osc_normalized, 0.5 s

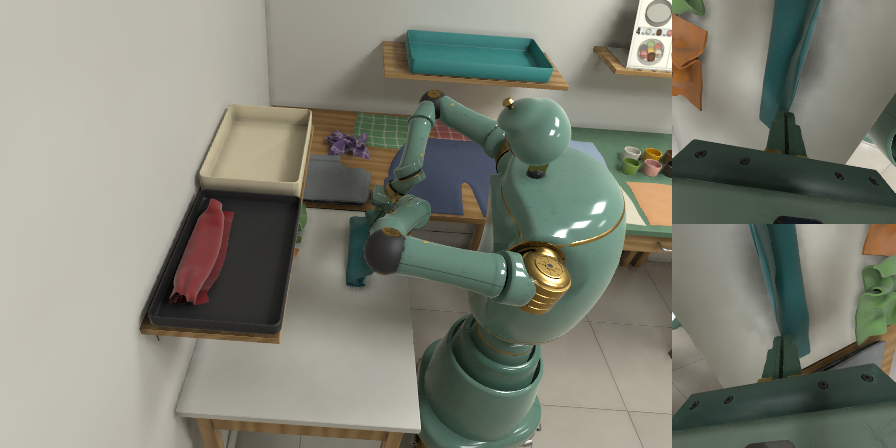R 463 -142 65, 40 7 -92, 90 16 40, 2. L 439 20 65, 40 7 -92, -90 -15 -40, 2. Base. Camera 401 932 1028, 12 -73 -68, -98 -21 5

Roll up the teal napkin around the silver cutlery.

[-0.073, -0.026, -0.140, 0.005, -0.026, -0.001, 0.95, -0.062, -0.012, -0.147, -0.002, -0.027, 0.001, 0.95, 0.000, 0.000, 0.000]
